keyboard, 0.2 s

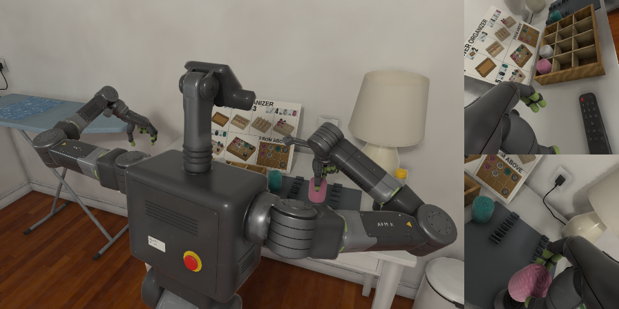R 254 566 837, 0 100 -1, 39 1 92, 45, tips 15 14 125, 24 75 125, 6 74 125, -10 43 56, -22 42 51. L -384 571 1166, 0 100 0, -99 1 -15, 61, tips 15 -9 125, 24 -85 126, 6 -85 126, -10 -40 66, -21 -39 60. Camera 738, -2 48 88, 100 4 0

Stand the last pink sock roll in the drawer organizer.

R> a30 w23 q6 x14
